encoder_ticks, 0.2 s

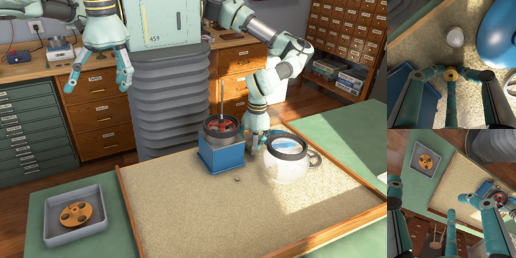R joints 112 41 -92 95 -116 125 99, 496 -222 1136, 0 0 -100, -6 100 0, 82, tips 0 -101 137, 20 12 146, -20 11 146. L joints 60 39 -77 105 -149 109 123, 455 185 807, 0 0 -100, -6 100 0, 25, tips 0 20 146, 18 -11 147, -17 -10 146. Torso joints 380. Base. Camera 1120 -246 1393, -80 26 -55, 33 94 -3
3320,2510,1004,3132,725,3472,3172,82,0,-101,137,20,12,146,-20,11,146,2730,2492,1171,3248,355,3285,3443,25,0,20,146,18,-11,147,-17,-10,146,380,0,0,2048

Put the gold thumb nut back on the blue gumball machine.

3320,2510,1004,3132,725,3472,3172,82,0,-101,136,20,11,146,-20,11,146,2735,2493,1171,3253,355,3291,3444,8,0,8,141,0,0,137,-1,0,137,380,0,0,2048
